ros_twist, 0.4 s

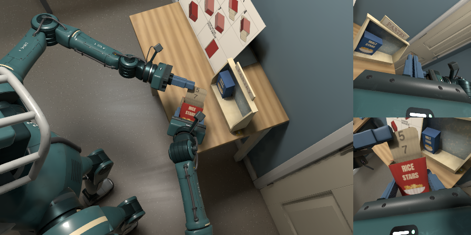R 507 -66 979, 57 54 -63, 61 -78 -12, 69. L 554 -4 1046, 62 -77 -13, -56 -55 62, 2. Base. Camera 254 -328 1935, 21 28 -94, 81 -59 0

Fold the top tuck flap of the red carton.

right_twist: {linear: {x: 0.000, y: 0.000, z: 0.000}, angular: {x: 0.00, y: 0.00, z: 0.00}}
right_gripper: {position: 0.060}
left_twist: {linear: {x: -0.005, y: -0.018, z: 0.010}, angular: {x: 0.66, y: -0.85, z: -0.14}}
left_gripper: {position: 0.006}
cmd_vel: {linear: {x: 0.000, y: 0.000}, angular: {z: 0.000}}
